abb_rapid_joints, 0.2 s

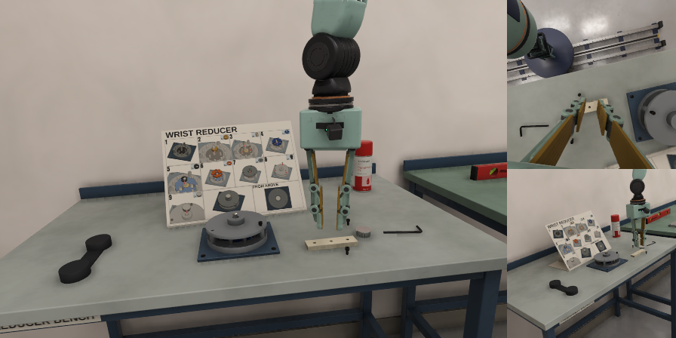R joints 53 30 138 1 11 57, 338 -400 83, 1 0 -100, 93 -36 1, 30. Torso joints 153. Base. Camera 548 222 367, -7 -97 -25, -99 9 -6
MoveAbsJ [52.5,29.8,138.5,1.4,11.3,57.2], vmax, fine, tool0;
g_MoveTo 29.6;
Set_torso [153.3];
Set_base [0.0,0.0,0.0];

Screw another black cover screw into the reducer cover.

MoveAbsJ [53.4,30.2,140.1,-0.1,9.6,45.2], vmax, fine, tool0;
Set_base [-0.2,0.0,0.0];
